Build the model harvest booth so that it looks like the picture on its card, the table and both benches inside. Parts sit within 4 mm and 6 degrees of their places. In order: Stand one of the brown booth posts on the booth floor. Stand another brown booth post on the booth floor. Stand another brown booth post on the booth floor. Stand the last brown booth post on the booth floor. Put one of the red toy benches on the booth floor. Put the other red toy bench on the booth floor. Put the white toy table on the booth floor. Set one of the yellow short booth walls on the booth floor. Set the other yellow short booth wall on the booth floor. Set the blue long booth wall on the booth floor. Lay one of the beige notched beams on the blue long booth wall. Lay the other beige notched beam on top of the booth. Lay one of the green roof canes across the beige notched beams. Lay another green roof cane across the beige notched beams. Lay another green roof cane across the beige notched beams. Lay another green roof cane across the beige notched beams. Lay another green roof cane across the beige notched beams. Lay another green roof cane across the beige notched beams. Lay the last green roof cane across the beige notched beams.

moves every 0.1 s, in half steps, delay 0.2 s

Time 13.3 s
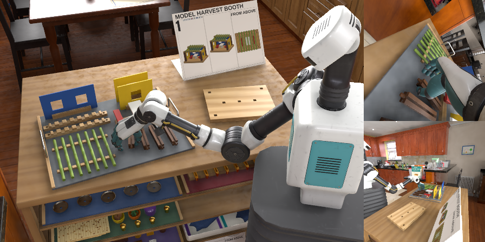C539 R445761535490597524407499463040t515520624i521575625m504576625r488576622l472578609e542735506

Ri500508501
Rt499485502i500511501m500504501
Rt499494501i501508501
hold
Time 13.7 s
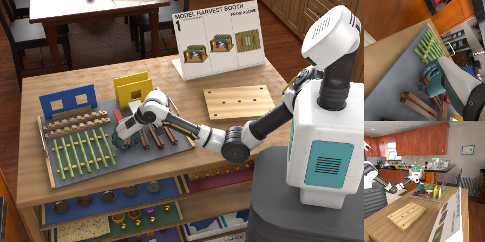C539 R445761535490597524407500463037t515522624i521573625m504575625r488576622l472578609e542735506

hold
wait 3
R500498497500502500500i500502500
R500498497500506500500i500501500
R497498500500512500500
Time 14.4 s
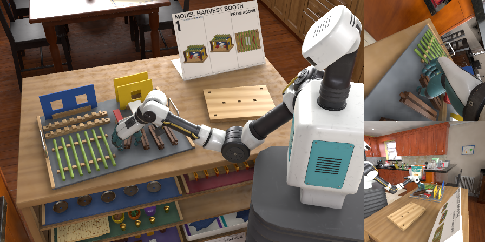C539 R445761535490597523407499464043t515518624i521577625m504575625r488576622l472578609e542735506

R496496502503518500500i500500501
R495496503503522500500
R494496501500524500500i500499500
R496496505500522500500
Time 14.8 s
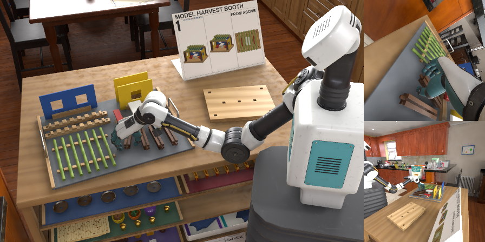C539 R444761536493597525403500475043t515518624i521577626m504575625r488576622l472578609e541735504

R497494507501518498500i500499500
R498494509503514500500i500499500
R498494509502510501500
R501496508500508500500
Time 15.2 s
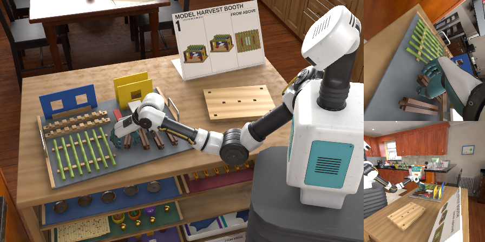C539 R444760538497597526401500488043t515518624i521576626m504575625r488576622l472578609e539734502

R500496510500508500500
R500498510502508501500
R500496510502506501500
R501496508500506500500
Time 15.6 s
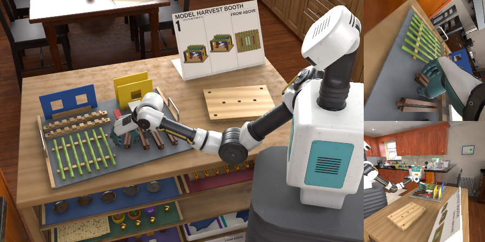C539 R443761540498597526400500494042t515518624i521576626m504575625r488576622l472578609e539733503

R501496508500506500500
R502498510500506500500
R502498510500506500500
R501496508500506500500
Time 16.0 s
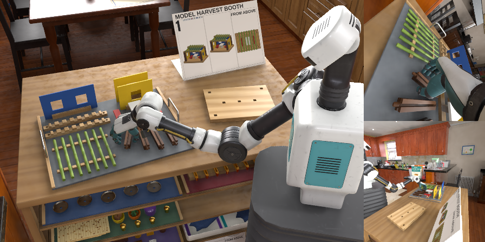C539 R443761543499597526400500499042t515518624i521576626m504575625r488576622l472578609e539733504

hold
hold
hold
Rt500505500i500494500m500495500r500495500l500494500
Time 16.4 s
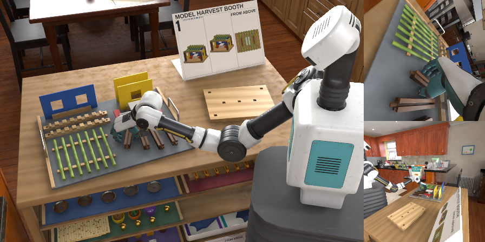C539 R443761544500597526400500502042t515518624i521576626m504575625r488576622l472578609e538732505

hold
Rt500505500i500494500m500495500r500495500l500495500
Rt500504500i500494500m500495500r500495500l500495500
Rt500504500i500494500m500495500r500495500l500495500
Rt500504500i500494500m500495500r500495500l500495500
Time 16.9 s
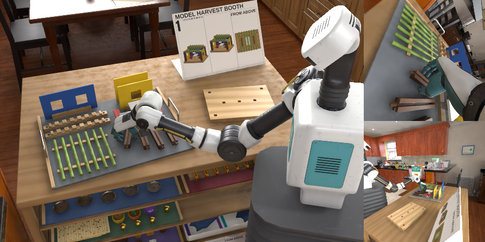C539 R443761544500597526400500502028t515524624i521567626m504568625r488569622l472570609e538732505

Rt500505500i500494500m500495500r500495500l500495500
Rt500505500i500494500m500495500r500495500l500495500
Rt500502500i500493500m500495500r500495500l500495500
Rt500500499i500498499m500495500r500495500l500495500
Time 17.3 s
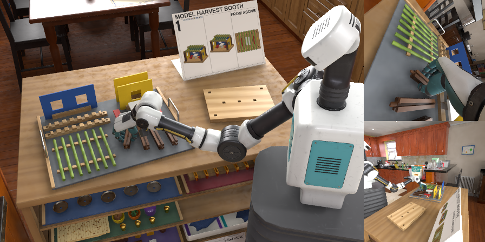C539 R443761544500597526400500502020t515528625i521562626m504563625r488563622l472565609e538732505

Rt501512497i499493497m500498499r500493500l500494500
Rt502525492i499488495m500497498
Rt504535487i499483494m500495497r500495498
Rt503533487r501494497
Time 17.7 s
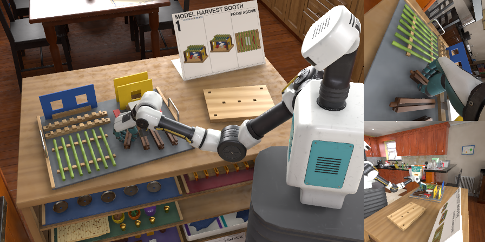C539 R443761544500597526400500502017t515528624i521560626m504560625r487558623l472558609e538732505

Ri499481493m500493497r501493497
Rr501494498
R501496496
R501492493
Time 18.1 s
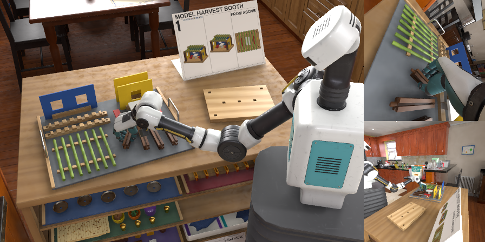C539 R443760544500597526400500502015t516530624i521561626m504560625r487559622l472557609e538732505

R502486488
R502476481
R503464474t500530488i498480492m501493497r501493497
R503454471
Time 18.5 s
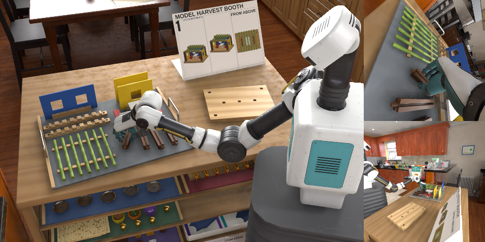C539 R443758542500597526400500502015t517530624i522561626m503560625r487559622l472557609e538732503

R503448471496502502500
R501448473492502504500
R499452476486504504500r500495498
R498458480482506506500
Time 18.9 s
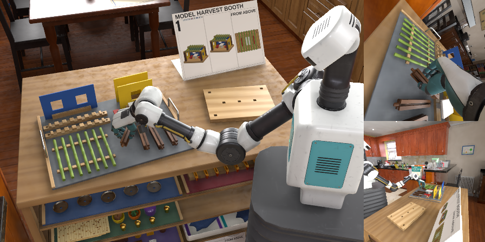C539 R443749536499597523400498503015t517530624i519561626m504560625r488558622l472557609e536731500

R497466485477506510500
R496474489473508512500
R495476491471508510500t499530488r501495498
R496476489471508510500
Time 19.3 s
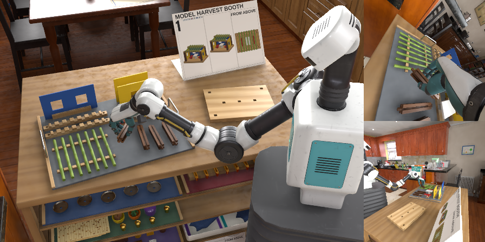C539 R442742532492600504401492509015t516530624i519561626m504560625r487558622l472557609e535730502

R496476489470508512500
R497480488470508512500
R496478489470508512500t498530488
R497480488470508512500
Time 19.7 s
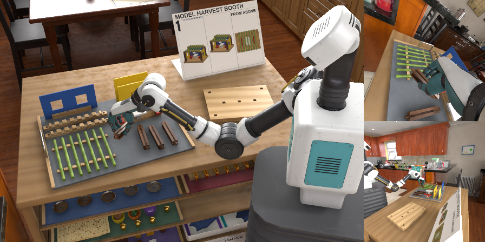C539 R440738530485598486402487516015t516530624i519561626m504560625r487558622l472557609e537731507

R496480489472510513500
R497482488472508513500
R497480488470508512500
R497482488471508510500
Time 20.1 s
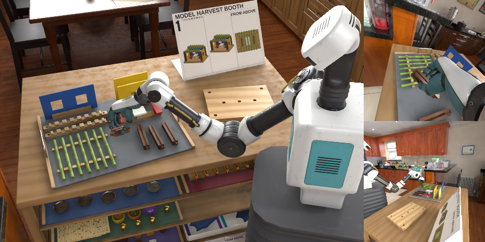C539 R439734527473589464405483527015t515530624i519561626m504560625r487558622l472557609e539733511

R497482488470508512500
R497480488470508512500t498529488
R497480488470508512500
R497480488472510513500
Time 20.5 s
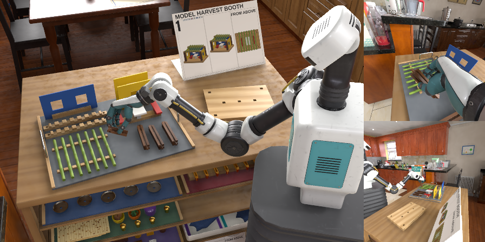C539 R438730524465579449408482535015t515530624i519561626m504560625r487558622l472557609e543735513

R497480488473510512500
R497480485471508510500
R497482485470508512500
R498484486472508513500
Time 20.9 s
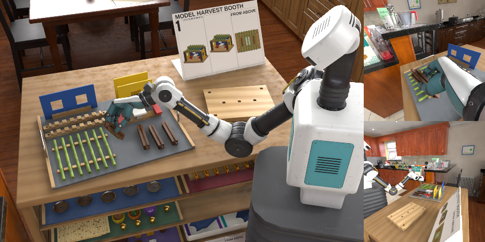C539 R436725521454561435413483546015t515530624i519561626m504560625r487558622l472557609e546737514

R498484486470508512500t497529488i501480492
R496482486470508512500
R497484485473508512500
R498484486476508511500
